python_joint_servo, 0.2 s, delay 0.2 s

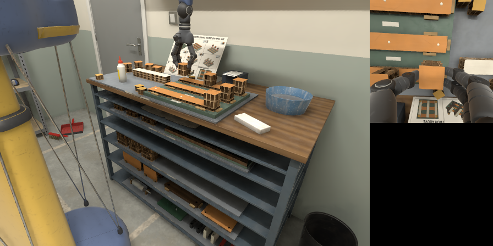R joints 92 62 -110 113 -72 -7 75, 640 -409 1022, 0 1 -100, 41 91 1, 50, tips 0 -37 176, 15 36 178, -15 36 178. Torso joints 915. Base. Camera -487 -734 1267, 85 24 -46, 28 -96 1
arm.servo_j([1.603, 1.075, -1.927, 1.979, -1.255, -0.115, 1.304])
arm.gripper.move(0.050)
arm.move_thumb(0.000, -0.037, 0.176)
arm.move_index(0.015, 0.036, 0.178)
arm.move_middle(-0.015, 0.036, 0.178)
torso.move(0.915)
base.move(0.000, 0.000, 0.000)

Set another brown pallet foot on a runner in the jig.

arm.servo_j([1.618, 1.291, -1.949, 2.109, -1.274, -0.149, 1.204])
arm.gripper.move(0.035)
arm.move_thumb(0.000, -0.021, 0.172)
arm.move_index(0.015, 0.023, 0.175)
arm.move_middle(-0.015, 0.023, 0.175)
torso.move(0.913)
